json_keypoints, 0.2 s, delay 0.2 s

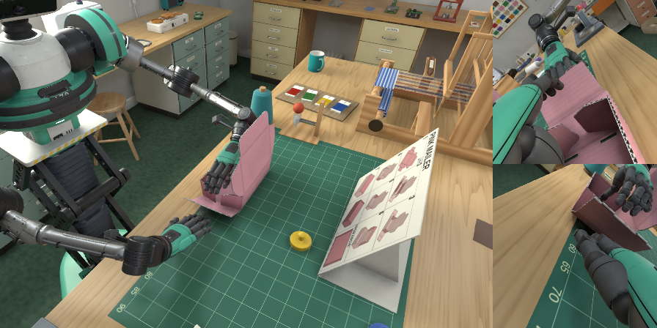R 543 -59 879, -2 19 -98, -10 98 19, 30, tips 55 104 74, 27 143 97, 4 154 102, -18 145 97, -40 123 85. L 516 167 933, 5 -34 -94, -12 93 -35, 96, tips 15 36 106, 21 -129 107, 4 -130 108, -12 -131 105, -30 -125 84. Base. Camera 949 -414 1615, -39 66 -64, 85 53 3
{"right": {"points": [545.1, -82.6, 996.4, 545.1, -83.6, 873.8, 540.4, -35.1, 883.5], "thumb": [55.4, 103.7, 74.3], "index": [26.6, 143.2, 97.0], "middle": [4.2, 153.7, 101.6], "ring": [-17.6, 145.0, 97.4], "little": [-39.7, 122.6, 85.0]}, "left": {"points": [510.5, 208.0, 1045.7, 508.9, 220.5, 913.0, 523.2, 112.7, 953.4], "thumb": [15.1, 36.5, 106.2], "index": [21.0, -129.4, 107.0], "middle": [3.9, -130.0, 108.1], "ring": [-12.4, -130.7, 104.9], "little": [-30.4, -124.5, 84.0]}, "base": [0.0, 0.0, 0.000]}

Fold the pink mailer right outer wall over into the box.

{"right": {"points": [545.4, -82.7, 996.5, 545.4, -83.7, 873.9, 540.6, -35.2, 883.6], "thumb": [55.2, 103.8, 74.3], "index": [26.8, 142.9, 97.5], "middle": [4.2, 153.8, 101.6], "ring": [-17.7, 144.6, 97.7], "little": [-39.4, 122.5, 85.0]}, "left": {"points": [513.0, 188.9, 1023.5, 510.1, 214.4, 892.7, 524.6, 103.1, 922.1], "thumb": [15.3, 36.6, 105.6], "index": [21.0, -129.4, 106.9], "ring": [-12.4, -130.9, 104.8], "little": [-30.2, -124.9, 83.4]}}
